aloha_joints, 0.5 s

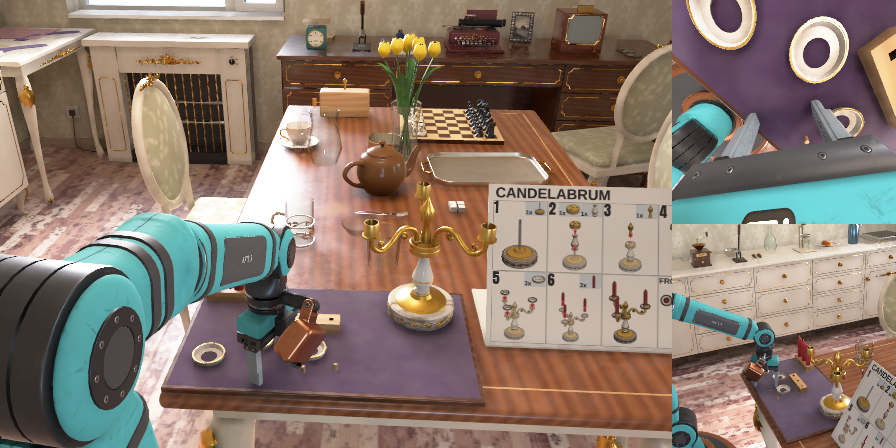R joints 31 -17 135 0 63 109, 382 -193 27, 0 0 -100, 65 -76 0, 74. Camera -440 -2 730, 83 -31 -46, -35 -94 0
[0.543, -0.304, 2.348, 0.001, 1.099, 1.896, 0.67]

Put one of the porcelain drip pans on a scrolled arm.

[0.582, -0.295, 2.280, -0.002, 1.154, 1.956, 0.67]
